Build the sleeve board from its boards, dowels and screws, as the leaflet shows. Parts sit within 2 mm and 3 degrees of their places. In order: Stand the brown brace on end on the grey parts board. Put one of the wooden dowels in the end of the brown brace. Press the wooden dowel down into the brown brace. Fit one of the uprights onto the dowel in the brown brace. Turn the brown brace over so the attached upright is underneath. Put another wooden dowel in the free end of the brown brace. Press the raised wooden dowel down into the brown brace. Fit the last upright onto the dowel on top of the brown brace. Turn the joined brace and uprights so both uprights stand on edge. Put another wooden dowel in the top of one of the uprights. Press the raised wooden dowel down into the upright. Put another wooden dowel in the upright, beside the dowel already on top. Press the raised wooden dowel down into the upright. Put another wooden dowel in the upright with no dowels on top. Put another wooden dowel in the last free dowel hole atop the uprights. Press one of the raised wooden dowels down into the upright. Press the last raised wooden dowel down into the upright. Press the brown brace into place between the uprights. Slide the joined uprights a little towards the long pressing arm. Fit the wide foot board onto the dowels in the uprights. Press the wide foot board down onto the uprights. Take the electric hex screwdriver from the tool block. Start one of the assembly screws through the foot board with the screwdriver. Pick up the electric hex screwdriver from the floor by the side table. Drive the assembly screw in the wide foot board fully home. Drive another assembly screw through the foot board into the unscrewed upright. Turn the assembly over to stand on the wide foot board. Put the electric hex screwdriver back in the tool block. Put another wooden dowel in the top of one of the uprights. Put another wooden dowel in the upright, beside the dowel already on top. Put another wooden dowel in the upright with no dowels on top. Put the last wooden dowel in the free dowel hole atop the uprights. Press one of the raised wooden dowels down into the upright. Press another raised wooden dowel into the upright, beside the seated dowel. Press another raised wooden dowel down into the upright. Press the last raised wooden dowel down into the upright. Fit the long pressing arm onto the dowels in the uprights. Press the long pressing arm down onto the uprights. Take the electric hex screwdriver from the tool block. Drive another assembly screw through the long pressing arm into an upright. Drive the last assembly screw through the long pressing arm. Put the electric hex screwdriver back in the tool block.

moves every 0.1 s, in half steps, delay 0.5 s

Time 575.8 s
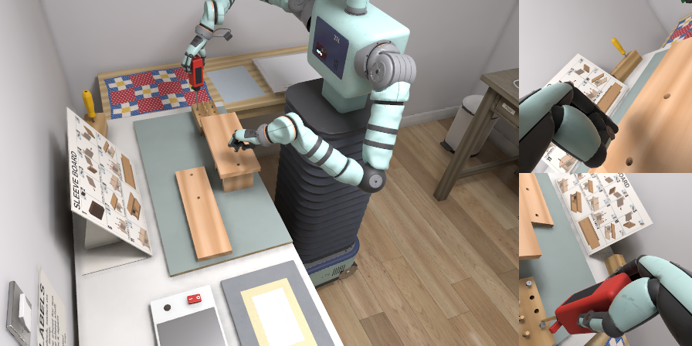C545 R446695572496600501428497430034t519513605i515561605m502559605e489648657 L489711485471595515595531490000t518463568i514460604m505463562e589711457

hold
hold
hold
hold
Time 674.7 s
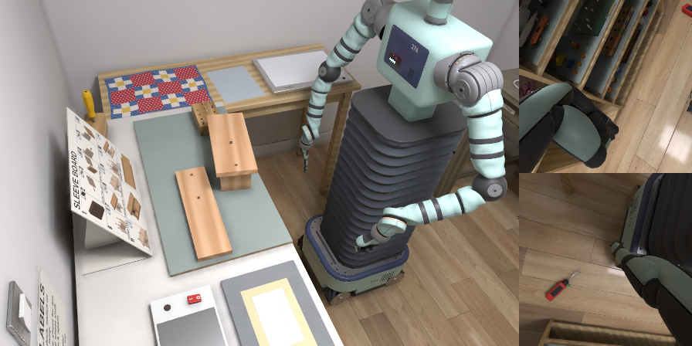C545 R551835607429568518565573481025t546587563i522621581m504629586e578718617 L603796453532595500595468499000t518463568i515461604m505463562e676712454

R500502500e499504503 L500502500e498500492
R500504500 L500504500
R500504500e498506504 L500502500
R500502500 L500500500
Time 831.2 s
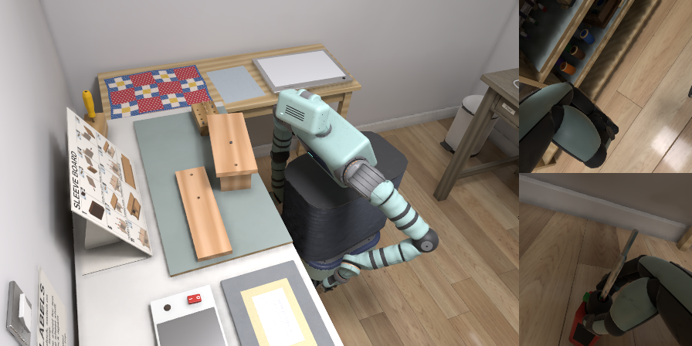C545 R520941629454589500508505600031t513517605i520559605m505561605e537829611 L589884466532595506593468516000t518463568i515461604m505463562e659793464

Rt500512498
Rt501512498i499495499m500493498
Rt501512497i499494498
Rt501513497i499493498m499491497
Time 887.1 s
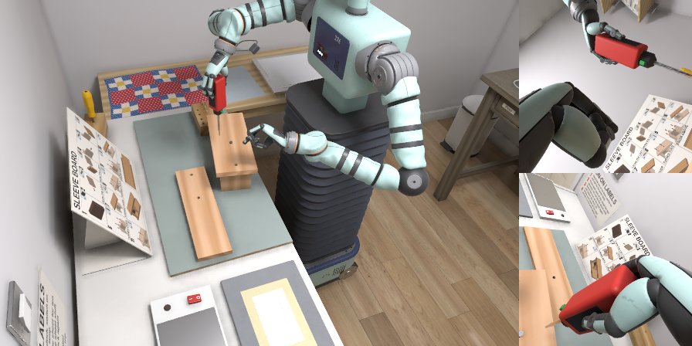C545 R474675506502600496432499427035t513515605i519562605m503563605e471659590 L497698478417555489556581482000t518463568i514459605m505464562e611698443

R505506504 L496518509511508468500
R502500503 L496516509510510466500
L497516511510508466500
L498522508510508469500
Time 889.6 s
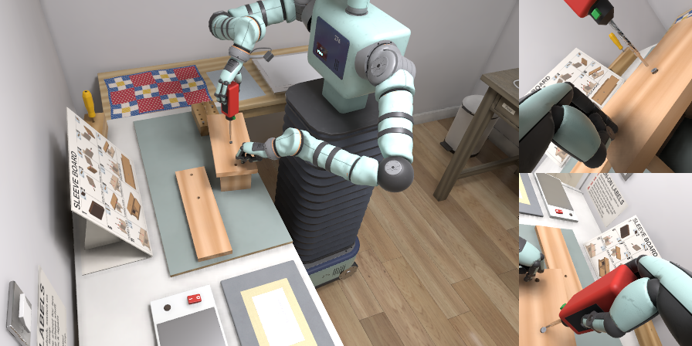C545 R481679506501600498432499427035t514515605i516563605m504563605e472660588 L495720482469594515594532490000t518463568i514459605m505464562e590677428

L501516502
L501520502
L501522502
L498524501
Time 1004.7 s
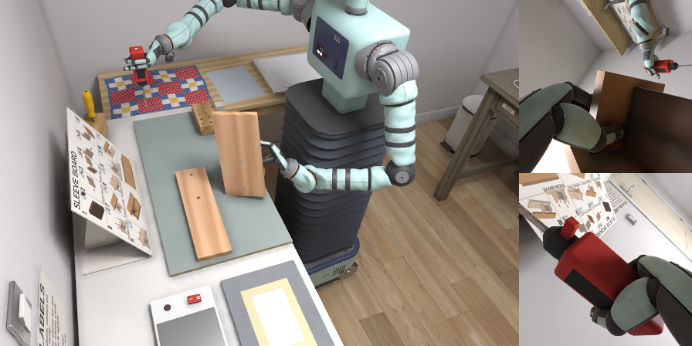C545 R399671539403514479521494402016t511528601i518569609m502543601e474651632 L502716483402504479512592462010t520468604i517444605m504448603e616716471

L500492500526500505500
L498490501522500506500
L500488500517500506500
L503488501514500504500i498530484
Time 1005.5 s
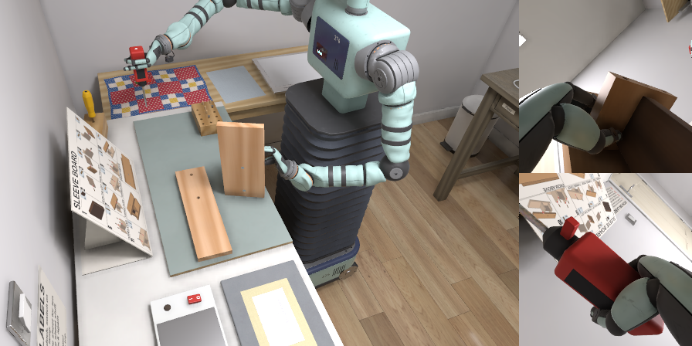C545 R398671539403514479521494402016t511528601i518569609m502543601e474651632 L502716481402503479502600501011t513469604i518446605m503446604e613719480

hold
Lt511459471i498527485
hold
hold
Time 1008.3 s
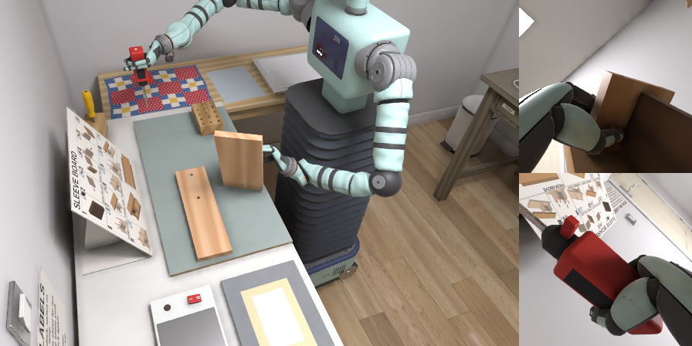C545 R399671539403514479521494402016t512528601i519569609m504543602e474651632 L500712480403506478503599515010t519471604i517447604m504450603e596706449

L480486533513486499500t498457469i501529484
L479488535513486499500
L479490540513486499500
L479490540512486500500t497457469m500507497e466522561
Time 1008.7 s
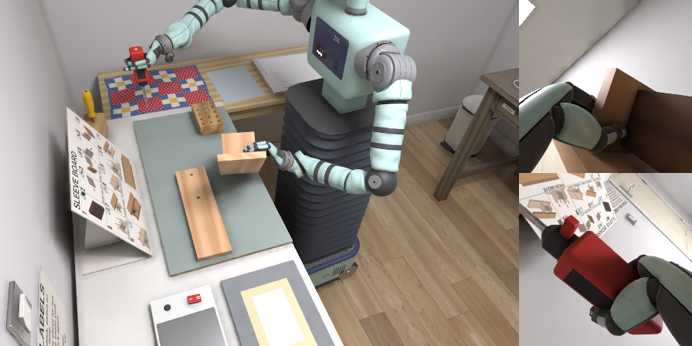C545 R398671539403514479521494402016t512528601i519569609m504543602e474651632 L497710482404510472503597524008t522469604i516446604m503451602e594710455

Rt507537478i498478497m499490494 L481492539512486500500
L482492536514486501500
L485492534514486501500t497457470
Ri498477497m501494497 L489492532513486502500
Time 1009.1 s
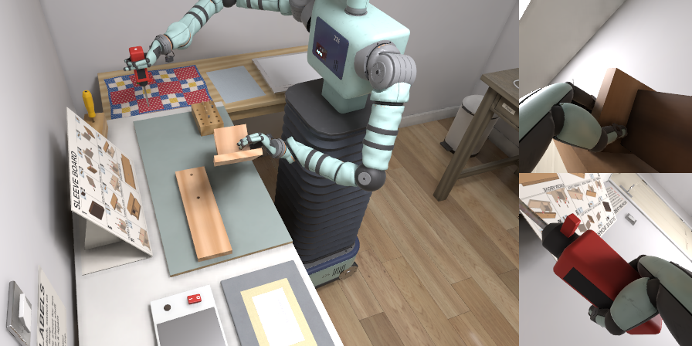C545 R398671539403514479521494402016t514527601i519568609m505543602e474651632 L491709490409516462501593536009t521469604i516446605m504450602e588717468

L490492527513486502500
L492494521513488502500t499457469m501509496e475498545
Ri499477497m500492496 L495498515514490504500
L498500508514490504500e479496524
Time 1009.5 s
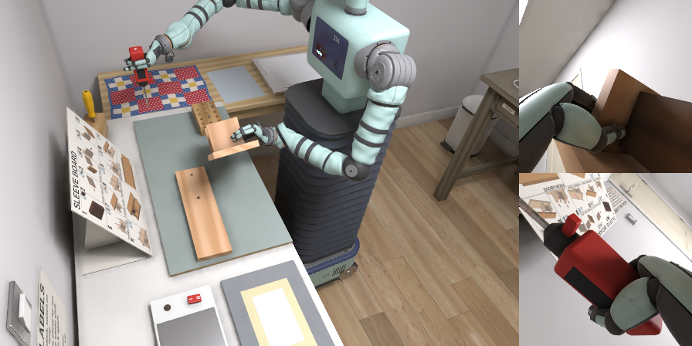C545 R398671539403514479521494402016t514527601i518569609m503542601e474651632 L486708496413520455498590544009t519469604i516446605m503449603e582720482

L501502502513492502500m501513494
Rt506537479i499478497m501494498 L504502495511494503500
L507504491512496505500t511459471m500518492
L511508487514498504500
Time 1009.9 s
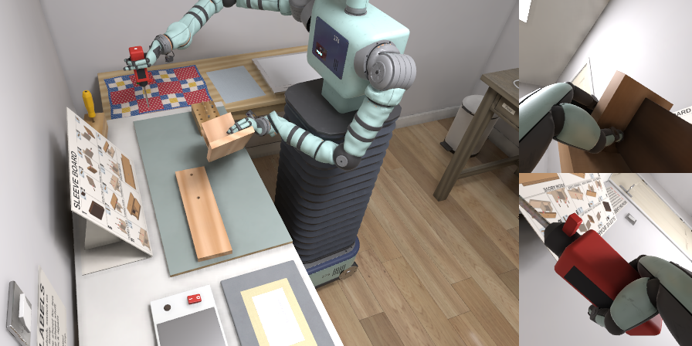C545 R398671539403514479521494402016t515527601i518569609m504543601e474651632 L483708502418524448492585552011t513470604i517446605m503446604e577720493

L514512480515500503500t516461473i499527485
Rt506537479i499478497m502493496 L516516472516500504500
L518522468519500505500t517461473m499520491
Rt505537479i499478497m501492495 L521526469523500503500
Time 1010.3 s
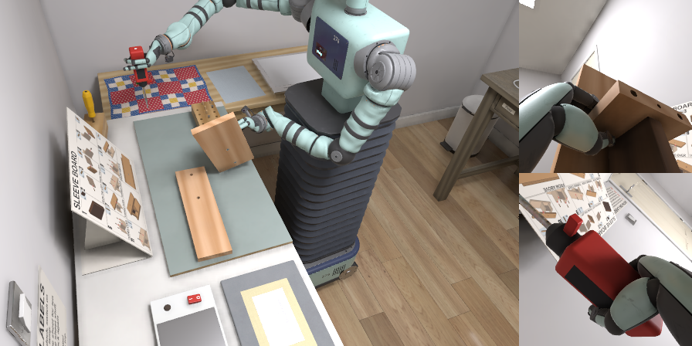C545 R399671539403514479521494402016t514527601i518569609m502543602e474651632 L483709501420527446486578561009t502467602i518448604m506442605e575720496

Ri498478497m500491495 L525532471523500503500t515461470m498520492
L526536473524500505500
L525540476525500504500e524502474
Ri498478497m499490495 L522542478527500503500t514465472
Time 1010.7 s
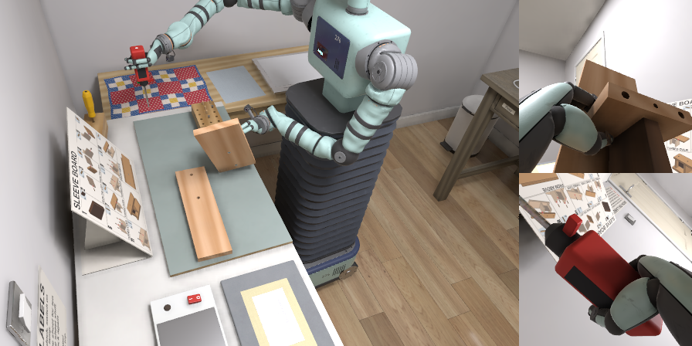C545 R399671539403514479521494402016t514527601i519569609m504543602e474651632 L486710497419530449483571569010t504465602i518447604m506441605e579721494

L518532480526500505500t514462470m499520492
L524524481526500508500m500517493
Rt508537479i498478497m501493497 L526520480526500508500
L520520479523500507500e516496479
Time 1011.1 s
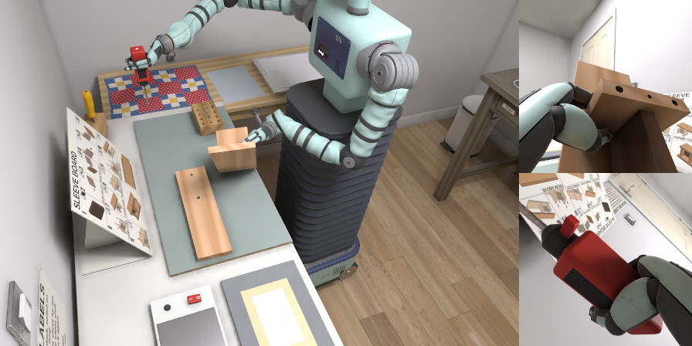C545 R400670539403514479521494402016t513527601i519569609m506543602e474651632 L493715491417533454479557580010t505462601i518442605m506437605e585722489

L515520478522500506500
L510518482519500505500
L506512487515500505500
L506508490511500503500t510460468
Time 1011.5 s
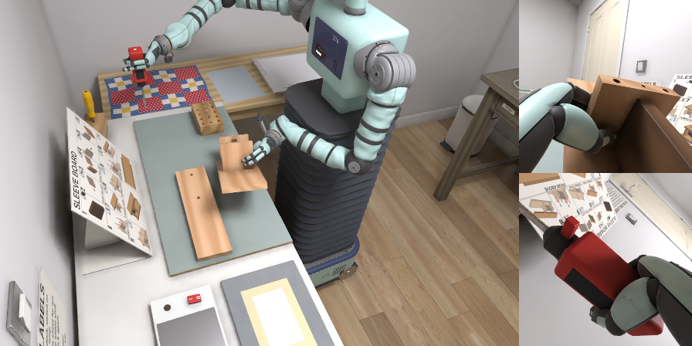C545 R398671539403514479521494402016t512527601i518569609m502542601e474651633 L497725485415539463477535591011t509465603i517443605m504441605e590722484

L506502494507500500500
L505498497503500501500
hold
hold
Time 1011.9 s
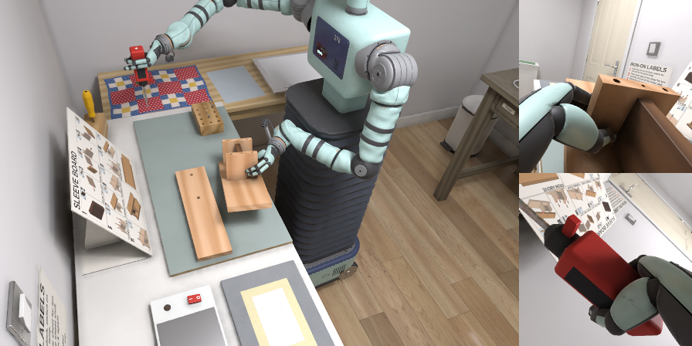C545 R399671539403514479521494402016t514527601i518569609m503543602e474651632 L499730481413539469475520595011t509465603i517443605m505441605e592721480

Lt509460469
hold
hold
Rt506537479i499478497m501492495 L504496500500500500500
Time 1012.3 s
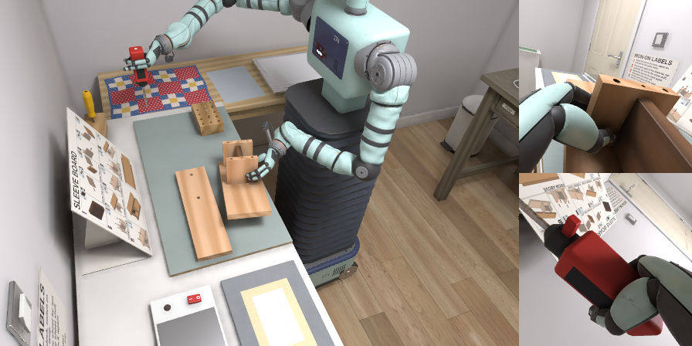C545 R398671539403514479521494402016t514527601i518569609m503543602e474651632 L499731480413540471475515596011t508465603i517443605m505441605e592720478

L505496501
L504496502501498502500
L501496502503496501500
L501498502503494501500
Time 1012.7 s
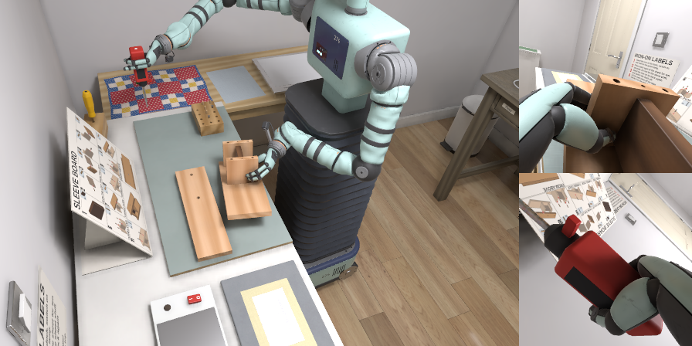C545 R398671539403514479521494402016t514527601i518569609m503543602e474651632 L499731480413540471475515596011t508465602i517443605m504441605e592720478

L501500502503492501500
L501502502505492501500t509461469i499532484
L501502502505492501500
L501502502505492501500
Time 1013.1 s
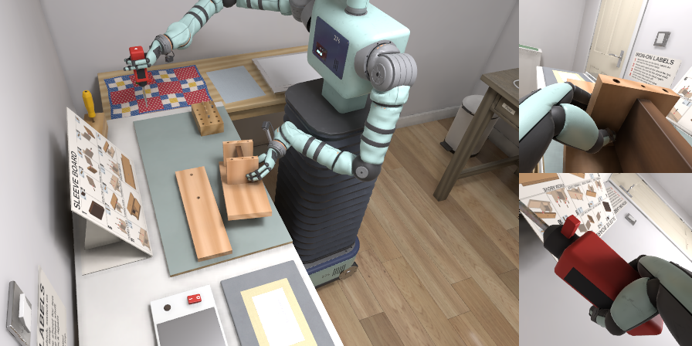C545 R399671539403514479521494402016t513527601i518569609m503542601e474651632 L499731480413540470473513595011t508465602i517443605m504441605e592721479

L501504502505494501500
L503504501506494503500
L503504501506494503500t509462471
L502504499504496502500
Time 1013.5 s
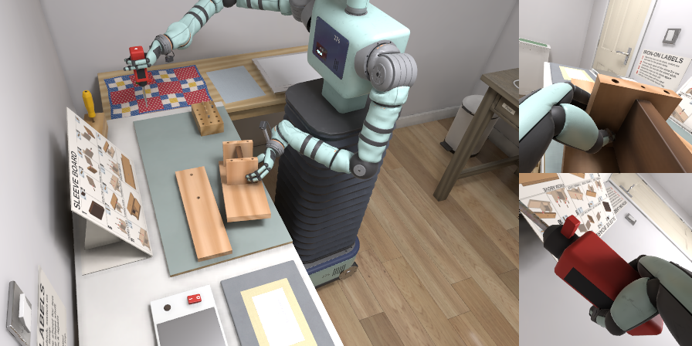C545 R398671539403514479521494402016t513527601i518569609m503542601e474651632 L499733480415541466467508594011t506464602i518442605m505440606e590721483

L503504498504498502500
L503504498503500501500
L503504498503500501500
L503502498503500501500
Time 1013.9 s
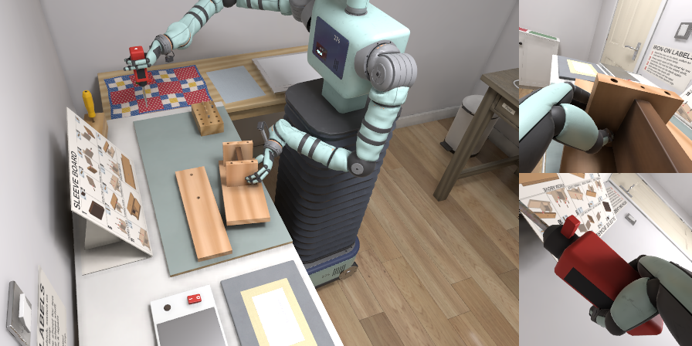C545 R399671539403514479521494402016t513527601i518569609m503542601e474651632 L498734480416542465462502593010t506464601i518442605m505440606e589721485

L503500498501500502500
Ri499478497m501493497
L503498501498500501500
hold
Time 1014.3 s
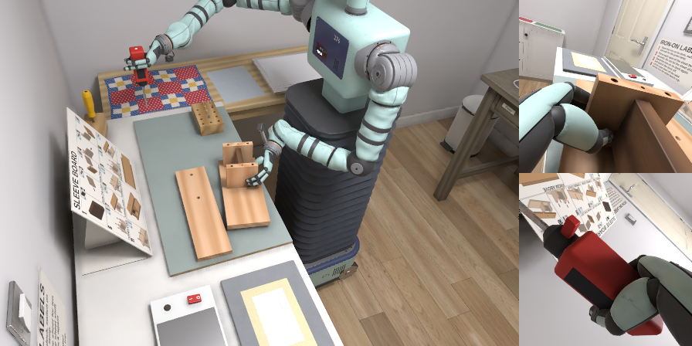C545 R399671539403514479521494402016t513527601i518569609m503542601e474651632 L498736480416542466461497592010t505464601i518442605m505440606e589721484

Ri499478497m500491495 L504496500
hold
hold
Ri498478497m501492496
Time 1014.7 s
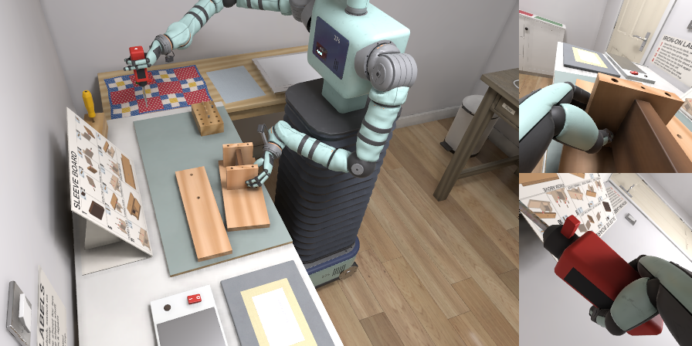C545 R399671539403514479521494402016t513527601i519569609m504543602e474651632 L499737479415542467461494592010t505464601i518442605m505440606e589721483

hold
hold
Ri497479497m498489493 L503498498500502500500t505471483i499524491m500513496
L507496496500506500500t501491496i500507498m500504499
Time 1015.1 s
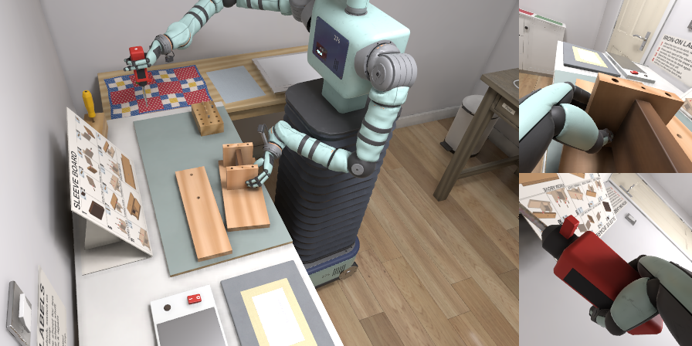C545 R398671539403514479521494402016t513527601i520569609m503543601e474651632 L499737479415542467461494592010t505464601i518442605m505440606e589721483

L512496493497508499500t500501500i499499500m500499500
Ri497478497m499491496 L516496491497512499500i499498500m500499500
L523494491500516500500t500500499i499498500m500498500
L528494493500516500500t500500499i500497500m500497500
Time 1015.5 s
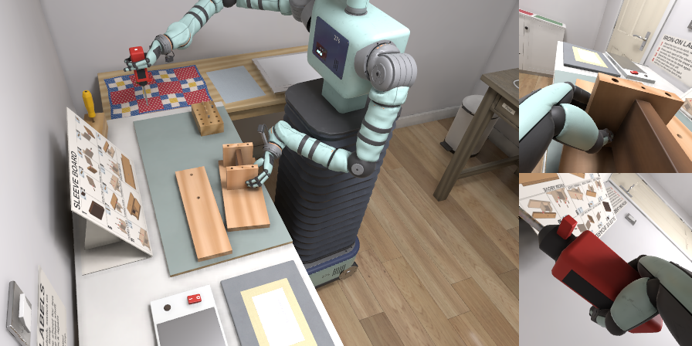C545 R398671539403514479521494402016t513528601i522568609m507544602e474651632 L499737479415542467461494592010t505464601i518442605m505440606e589721483

Rt508536479i496479497m498489494 L530492496498516501500t502505500i499494500m500494500
L534488499498516501500t505514501i500492500m499492500
L538482501500514500500t508516501i500495500m499496499
Ri498478497m500492496 L537474504500514500500t507513501i500499500m499500499
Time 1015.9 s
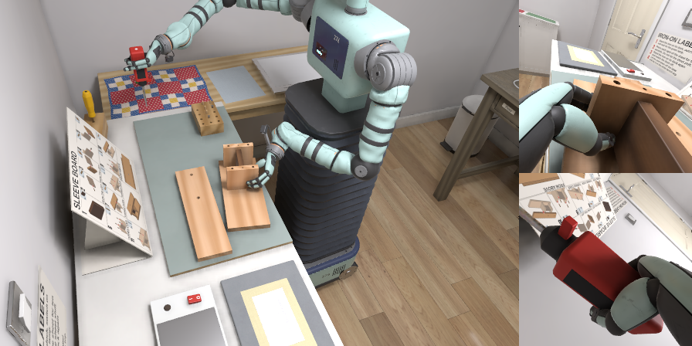C545 R398671539403514479521494402016t513528601i521568609m506543601e474651632 L501737478413542476470493595017t505470603i519441606m505439606e594720477

Ri499478497m500494497 L536466507500510500500t503505501i500503500m499503500e530486476
L533460509500508500500t501500501m500504500
L529454506501506502500m500503500
Ri499478497m501495498 L524452502499504503500
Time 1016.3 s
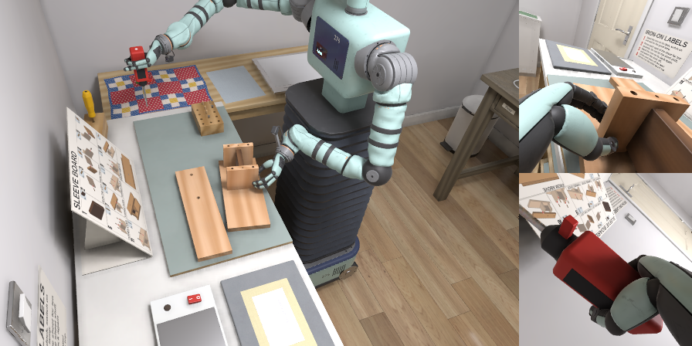C545 R399671539403514479521494402015t514527601i519569609m504542601e474651632 L508735478410542486482494598036t509481604i518434606m504432606e602718470

L517454502498504501500t500499500
L513458502
L509468499
Ri499478497m501494497 L507478500
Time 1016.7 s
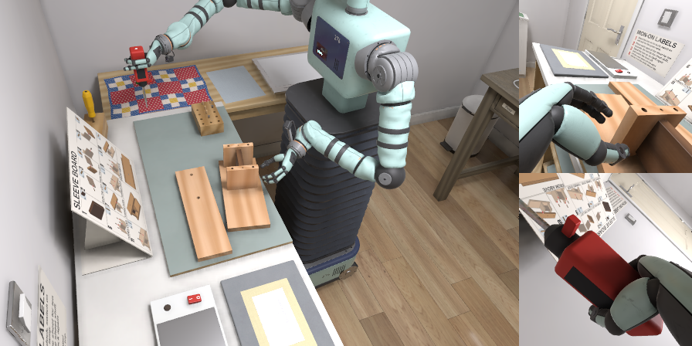C545 R399671539403514479521494402016t514527601i518569609m502542601e474651632 L515726480410542493489493599038t513486605i518436606m504436606e609715466

L504488500
hold
Ri499478497m501493496
hold
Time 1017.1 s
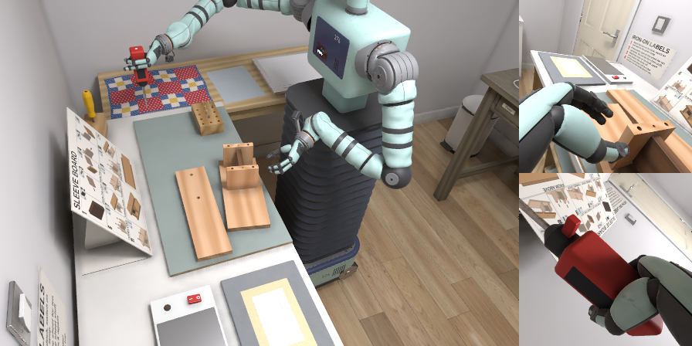C545 R399671539403514479521494402016t514527601i518569609m503543602e474651632 L517718480410542494491494599037t513485605i518436606m504436605e611715466

L503496501
R504496502
R503496505 B500500502
R503494510500502500500 B500500504
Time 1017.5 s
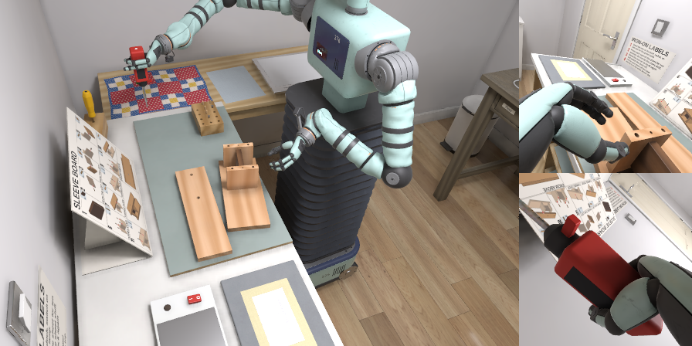C545 R399671539403514479521494402016t514527601i519569609m503543602e474651632 L517717480409542494491494599036t513485605i518436606m504436605e612715466

R504494511 B500499505
R504496514500502500500 B500499507
R502496520500504500500 L503498501 B501499508
R503494521500504500500 B501499509
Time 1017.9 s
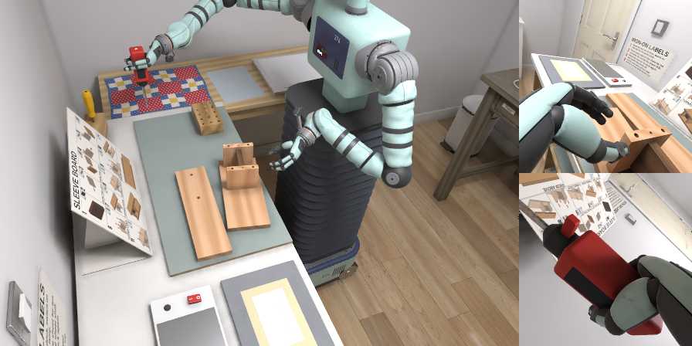C545 R399671539403514479521494402016t514527601i519569609m504543601e474651632 L518716480409542494490494599036t513485605i518436606m504436605e612715467

R504496523500504500500 B500499511
R504496526500506500500 B500499512
R504494530500506500500 B501498513
R503494533500506500500 B501498514
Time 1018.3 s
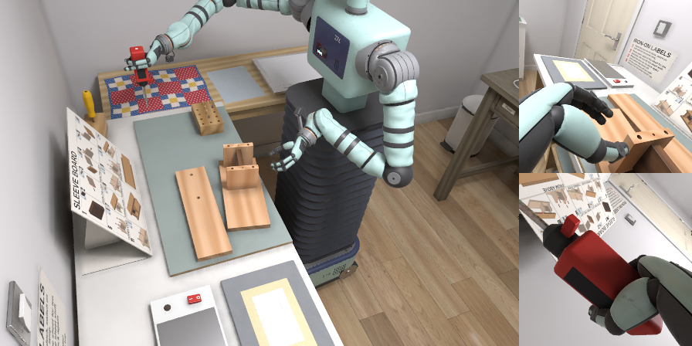C545 R399671539403514478521494402016t514527601i519569609m504543601e473651633 L519716480410542492489494599036t513485605i518436606m504436605e613715468

R502496536499506498500 B501498516
R503496537499506498500 B501498517
R504496539502508499500 B501498518
R504496542502508499500 B501498519
